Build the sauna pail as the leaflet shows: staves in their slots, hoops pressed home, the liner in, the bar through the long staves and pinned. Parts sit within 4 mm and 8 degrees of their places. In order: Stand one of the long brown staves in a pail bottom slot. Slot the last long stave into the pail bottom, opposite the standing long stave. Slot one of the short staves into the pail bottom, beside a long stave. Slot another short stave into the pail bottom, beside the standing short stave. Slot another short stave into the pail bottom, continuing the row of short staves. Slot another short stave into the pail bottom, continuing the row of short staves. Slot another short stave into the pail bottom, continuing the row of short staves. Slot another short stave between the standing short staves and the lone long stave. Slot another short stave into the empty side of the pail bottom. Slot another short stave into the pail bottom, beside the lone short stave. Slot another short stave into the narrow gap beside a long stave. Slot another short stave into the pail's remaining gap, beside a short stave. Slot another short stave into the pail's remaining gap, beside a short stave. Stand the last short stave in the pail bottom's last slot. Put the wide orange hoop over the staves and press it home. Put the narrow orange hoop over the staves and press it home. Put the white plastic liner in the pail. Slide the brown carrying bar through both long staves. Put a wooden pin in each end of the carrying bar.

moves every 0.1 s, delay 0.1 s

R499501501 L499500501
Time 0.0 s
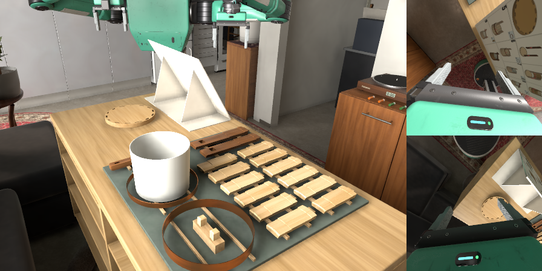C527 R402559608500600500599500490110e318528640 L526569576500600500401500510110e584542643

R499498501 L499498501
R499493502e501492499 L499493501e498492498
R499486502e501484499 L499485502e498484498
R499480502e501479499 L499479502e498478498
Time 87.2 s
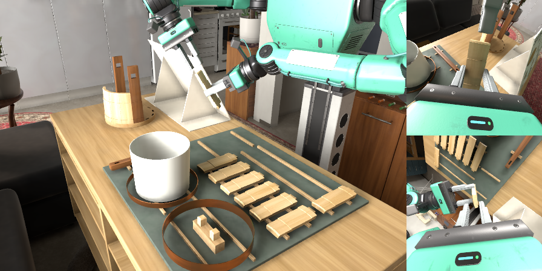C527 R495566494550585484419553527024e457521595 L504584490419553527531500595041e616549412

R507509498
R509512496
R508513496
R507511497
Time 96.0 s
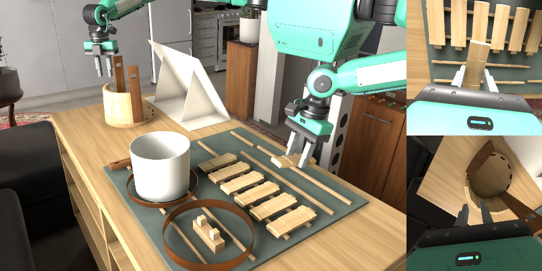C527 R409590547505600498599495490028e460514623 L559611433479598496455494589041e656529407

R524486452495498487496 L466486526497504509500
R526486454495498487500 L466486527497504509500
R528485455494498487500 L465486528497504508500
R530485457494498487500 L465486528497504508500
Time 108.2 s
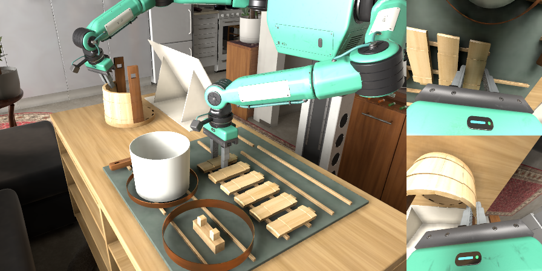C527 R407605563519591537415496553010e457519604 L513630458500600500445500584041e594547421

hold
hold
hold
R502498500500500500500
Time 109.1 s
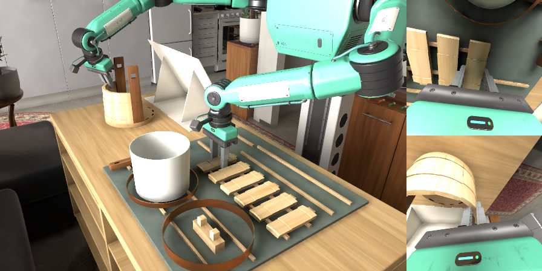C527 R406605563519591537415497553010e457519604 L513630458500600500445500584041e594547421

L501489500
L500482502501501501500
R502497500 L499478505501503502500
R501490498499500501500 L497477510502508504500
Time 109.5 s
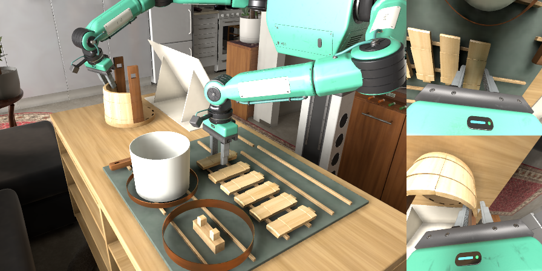C527 R406605563519591537415497553028e457519604 L512626458500600500446499584041e594545420

R499480495 L495477516504512507500
R501468493499500500500 L495479520505515509500
R507460491498501498500 L494481522505516510500
R522462489495501495500 L492480523504516511500
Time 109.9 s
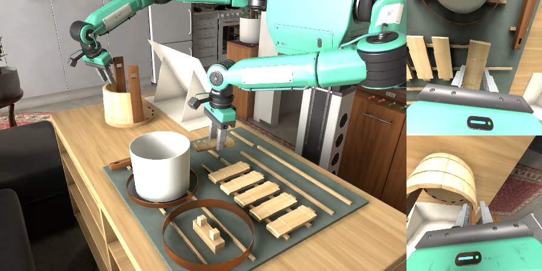C527 R406597561519591536415497553028e458515604 L510616464491599506461491592041e596542418

R537469487492502492500 L491480524503516511500
R545473487490502490500 L490481524503516511500
R549474487489502489496 L490482523503516511500
R550475483489503489500e505495521 L491482522502516512500
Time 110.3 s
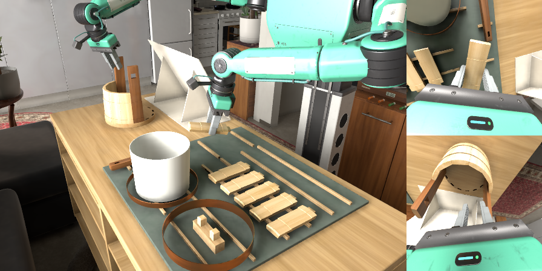C527 R419583556529592525417511554028e459510614 L505608474477596515487482597041e596541418

R550476479488503489500e504496516 L491482522501515513500
R548478475487502489500e503499512 L491482522501515513500
R547481473487502489500 L492482522501515513500
R545484467487503489500 L492481522500514513500
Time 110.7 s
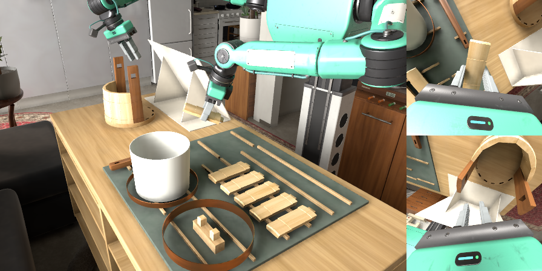C527 R440573547544589508422534553024e461508623 L500600484464591523513480597041e596541418

R543486463487503489500 L492481522499514514500
R540488459487503489500 L491481521499514514500
R537491457488503490500e496504486 L492483520499513514500
R534492456487503490500e495504482 L493485517499511513500
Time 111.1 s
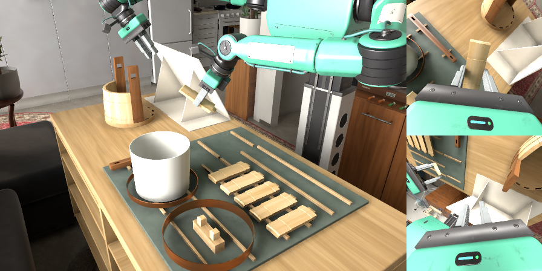C527 R458567532557581490431555547024e461510624 L496592494453582531538487592041e595541419

R531494456488503491500 L495487515498509511500
R530501463490503493500 L497488512498507509500
R529508472493502495500 L498490510499506507500
R523510483 L499492507500504505500
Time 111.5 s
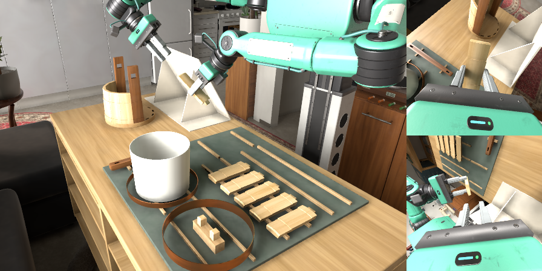C527 R470565516566572477439569540024e459512617 L493588500445576536551496586041e594541419

R516509491498501499500 L500494505
R509506497 L501496503
R504502500
hold
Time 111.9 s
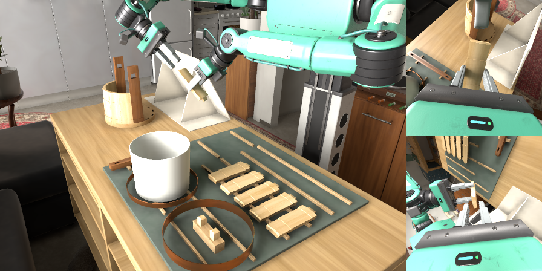C527 R478569510568568472443573538024e459515616 L492585502443572538555500584041e593541420

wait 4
R502499500 L502499500
hold
hold
R506504497 L502499500
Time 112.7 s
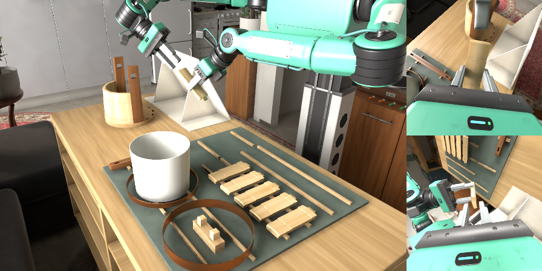C527 R479569510568568472443573538024e459515616 L492585503443572538555500584041e593541420

R511508495
R513510494
R513510494
R512509495501500501500
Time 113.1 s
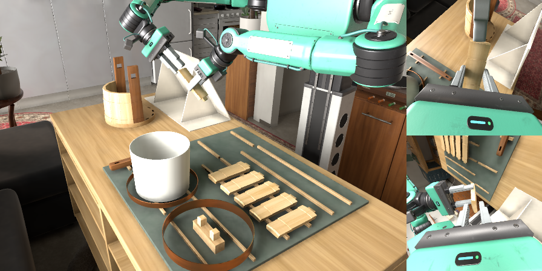C527 R482572508568568472443573538024e459516614 L492585502443573538555500584041e593541420

R509507496
R505503498500500500500
hold
hold
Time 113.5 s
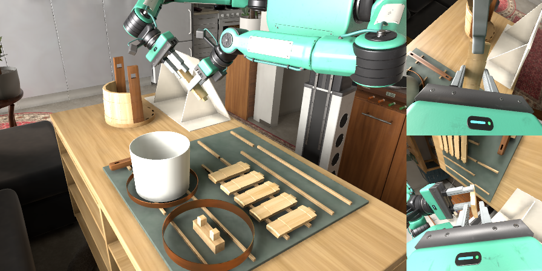C527 R485576506568568473443572538024e458518612 L492585502443572538555500584041e593541420

R502499500500500500476
hold
hold
hold
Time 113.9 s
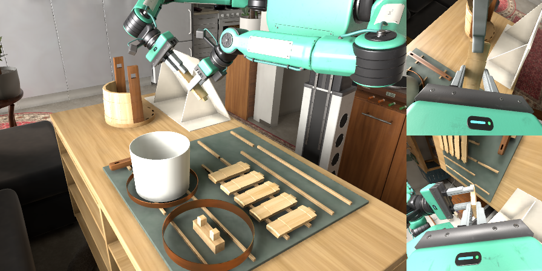C527 R485576506568568473443573538010e458518612 L492585502442572538555500584041e593541420

L502499500500500500515
L502499500500500500510
hold
hold
hold
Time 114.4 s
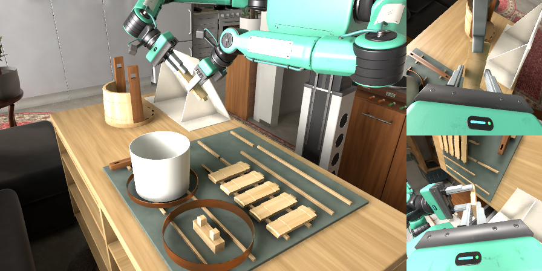C527 R485576507568568473443573538010e458518612 L492585502443572538555500584051e593541420

hold
R493493505 L509490495
R484488513500499502500e501494506 L518483488500499499500
R479490527499493510500e503489514 L525489476501494492500
R477495540499487518500e506485523 L528501465503487485500
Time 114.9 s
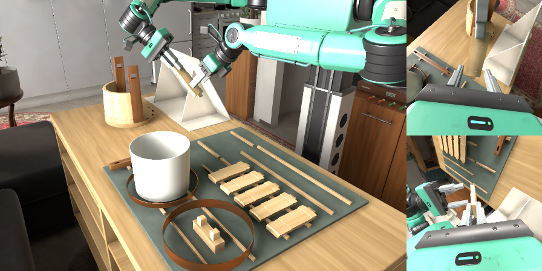C527 R480573510566570474440571537010e459516614 L497580499443574537553498585051e597538417

R476500546500483522500 L525516459503481480500
R475503546500481523500 L520526455502478477500
R475508545502480522500 L518532454502476476500
R475513543503479521500 L518533454500474477500e505498498
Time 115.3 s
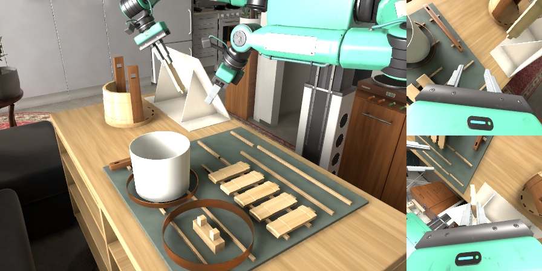C527 R469574530545588487413547516010e462511626 L507589481459587526523482596051e605536413

R476520541505479521500 L519533454498473478500e502497499
R477526541506478520500 L521532454497473479500e500499500
R478528540507478519500 L521533454495473481500e500501500
R480528538508479518500 L519533455493473483500
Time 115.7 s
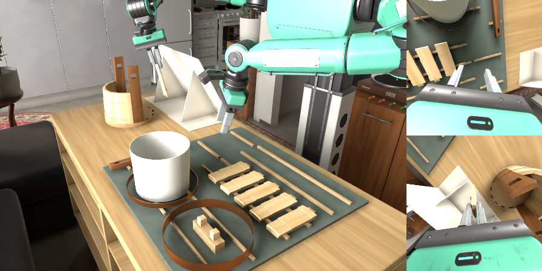C527 R457584548519598503403519488010e465511635 L515603460482598512477484596051e607535412

R483529530507483514500 L517532463493477486500
R486530520505488509500 L514531473494482489500
R491524509503494505500 L508525485496490494500
R495515502 L502518495
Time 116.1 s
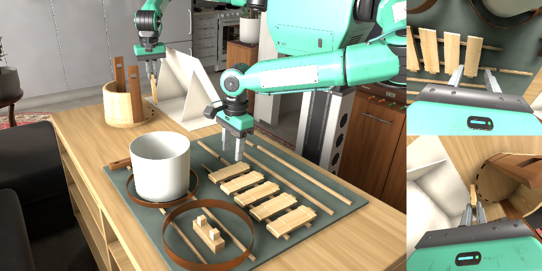C527 R450595558500599513405504468010e466515639 L521616447498600501448498585051e606538413

R499507500e497498493 L501509500
Re498497495 L502502501500500500500
hold
hold
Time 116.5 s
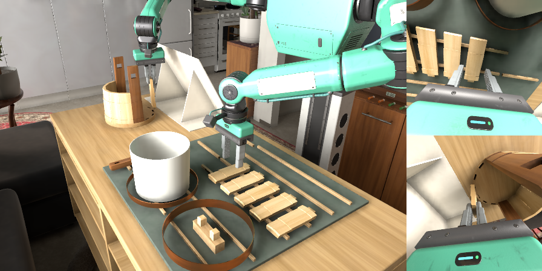C527 R448600559498599514406503467010e466515638 L521621446500600500446500584051e605540414

hold
hold
hold
R498500500 L499505498
R495501500501500500500 L498511496
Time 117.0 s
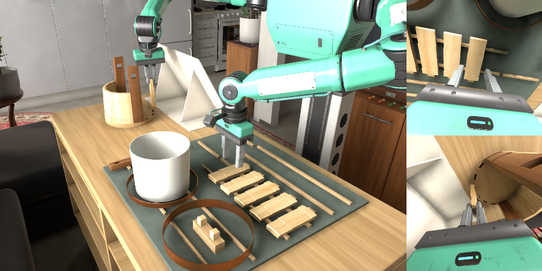C527 R448600559498599514406503467010e466515638 L521621446500600500446500584051e605540414

R496503500 L498515497
R499503500 L499515499
R501501501 L501512500
L502508500
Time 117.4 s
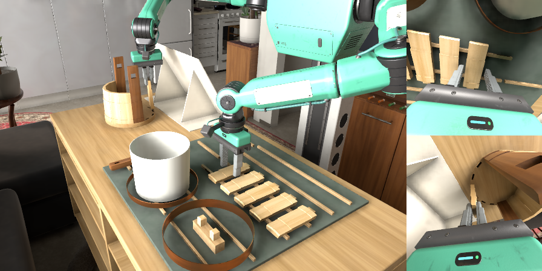C527 R446601559498599515406503467010e465515637 L520628445500600500446500584051e604543415

R502499500 L502505500
hold
hold
L501499500500500501460
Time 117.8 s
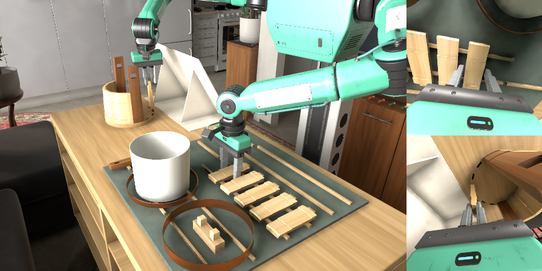C527 R446601559498599515406503467010e465515637 L520630445500600500446500584051e603544415

L502499500500500501460
L502499500500500500460
L501499500500500500490
L501499500500500500490
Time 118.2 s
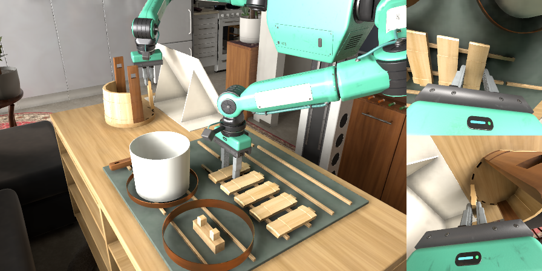C527 R446601559498599515406503467010e465515637 L520630445500600500446500584041e604544415

L501499500500500500490
hold
L502499500
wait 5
R503499500
hold
R503499500
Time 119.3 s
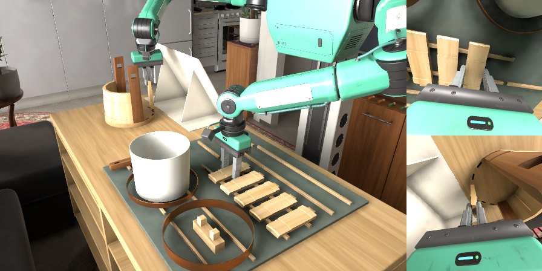C527 R446602559498599515406503467010e465515637 L520630445500600500446500584041e604544415

hold
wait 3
R501501500
R501504500
R501506500
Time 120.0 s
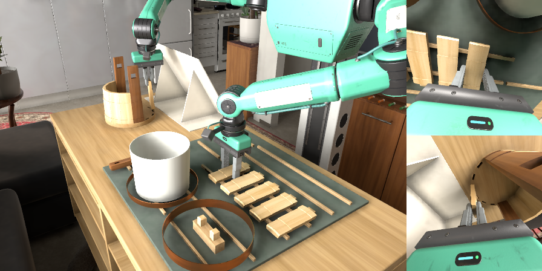C527 R447602559498599515406503467010e465516637 L520630445500600500446500584041e604544415

R501507500
R501506500
R501505500
hold
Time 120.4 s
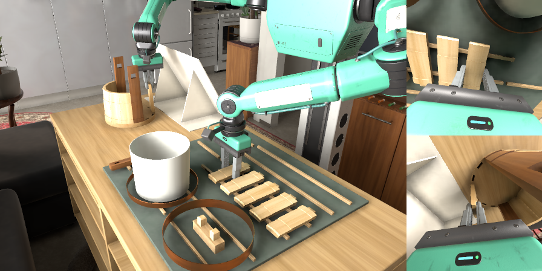C527 R446605559498599515406503467010e465517636 L520630445500600500446500584041e604544415

R501501500
hold
hold
R501499500
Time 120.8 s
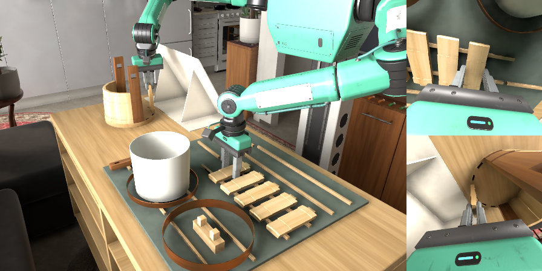C527 R446606559498599515406503467010e465517636 L520630445500600500446500584041e604544415

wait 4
R502499500500500500500
hold
hold
R501499500500500500518 L502491500
L501481502500501501500
L496473511503505504500
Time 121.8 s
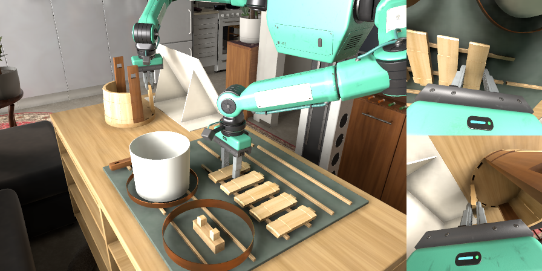C527 R446606559498599515406504467010e465517636 L520629445500600500446500584041e604544415

R501497500 L491470521505511508500
R500487500500500501500 L486471529507516513500
R500475499 L483474534507519516500
R503465494498503500500 L483476537507520517500
